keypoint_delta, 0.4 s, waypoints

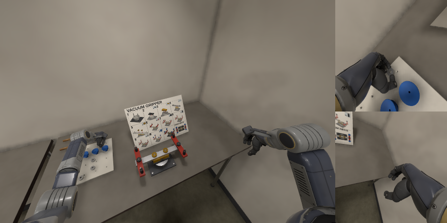R 365 436 298, 0 100 0, 33 0 94, 44, tips 15 18 124, 24 76 125, 6 76 125, -10 40 66, -22 39 59. L -463 679 500, 0 100 0, 16 0 -99, 9, tips 17 -29 106, 18 -63 107, 6 -43 73, -10 -40 65, -21 -39 58. Base. Camera 684, 0 61 79, 100 0 0

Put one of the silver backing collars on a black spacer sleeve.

R500500500498500496501500505t500500500i500500500m500501500r500500500l500500500 L500497500498500510501500491t501496499i501505499m500500496r500500496l501500497 B500500500
